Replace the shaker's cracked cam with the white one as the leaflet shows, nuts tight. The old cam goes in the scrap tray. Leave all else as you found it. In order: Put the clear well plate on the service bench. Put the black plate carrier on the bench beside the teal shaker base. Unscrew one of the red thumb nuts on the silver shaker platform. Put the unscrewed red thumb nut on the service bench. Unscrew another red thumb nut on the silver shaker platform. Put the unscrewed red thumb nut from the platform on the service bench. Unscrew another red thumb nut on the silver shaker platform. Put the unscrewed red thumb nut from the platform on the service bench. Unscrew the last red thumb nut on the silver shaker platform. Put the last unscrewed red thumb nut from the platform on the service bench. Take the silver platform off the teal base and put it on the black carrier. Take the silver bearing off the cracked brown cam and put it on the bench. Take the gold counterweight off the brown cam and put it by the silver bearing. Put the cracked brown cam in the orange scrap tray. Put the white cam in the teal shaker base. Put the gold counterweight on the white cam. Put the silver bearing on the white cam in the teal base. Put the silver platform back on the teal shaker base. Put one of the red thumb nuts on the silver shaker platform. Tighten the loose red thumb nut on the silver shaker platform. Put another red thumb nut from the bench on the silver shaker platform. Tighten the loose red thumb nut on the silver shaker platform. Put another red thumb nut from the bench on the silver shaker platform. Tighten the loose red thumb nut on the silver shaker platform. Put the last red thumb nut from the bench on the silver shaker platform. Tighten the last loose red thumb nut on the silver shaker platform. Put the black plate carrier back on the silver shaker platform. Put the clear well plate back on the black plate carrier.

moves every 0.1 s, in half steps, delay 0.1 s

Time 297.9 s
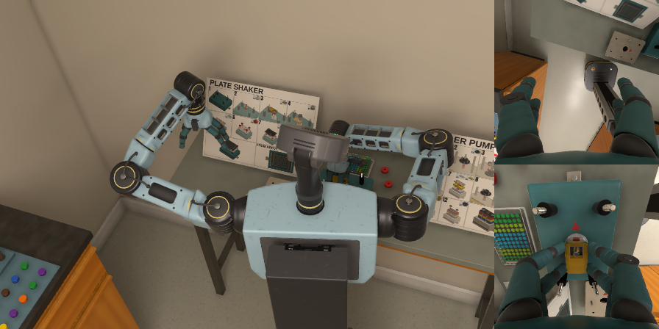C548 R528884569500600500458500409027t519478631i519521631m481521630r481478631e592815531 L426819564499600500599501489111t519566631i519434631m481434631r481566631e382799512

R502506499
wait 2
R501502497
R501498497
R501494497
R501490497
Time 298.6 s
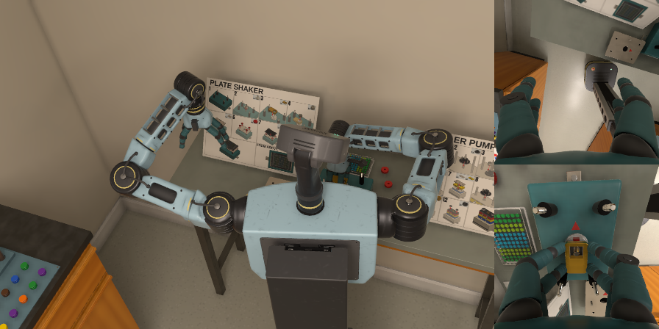C548 R528884569500600500458500409027t519478631i519521631m481521630r481478631e592815531 L426819564499600500599501489111t519566631i519434631m481434631r481566631e382799512

hold
hold
R503496496
hold
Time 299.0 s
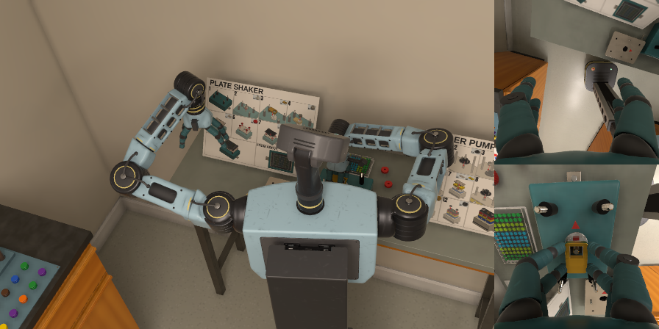C548 R527883569500600500458499409027t519478631i519521631m481521630r481478631e593815531 L426819564499600500599501489111t519566631i519434631m481434631r481566631e382799512

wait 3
R501500497
R502504499500498500500
R502506499
R502508499
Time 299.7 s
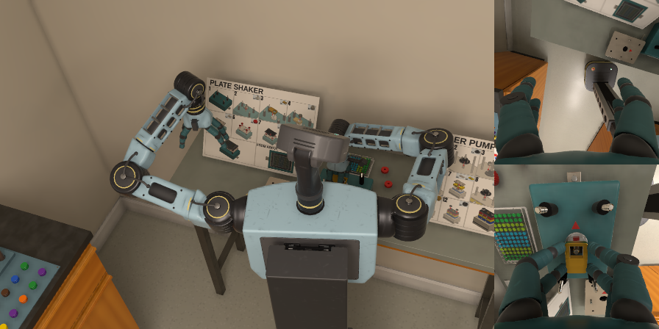C548 R528883569500600499458499409027t519478631i519521631m481521630r481478631e593815531 L426819564499600500599501489111t519566631i519434631m481434631r481566631e382799512

R501506497
R501506497
hold
hold
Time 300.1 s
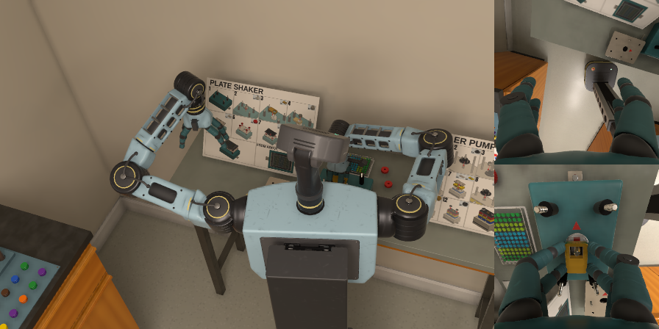C548 R528884570500600499459499409027t519478631i519521631m481521630r481478631e592816531 L426819564499600500599501489111t519566631i519434631m481434631r481566631e382799512

hold
R503502496
R503498496
R501494497
R501490497
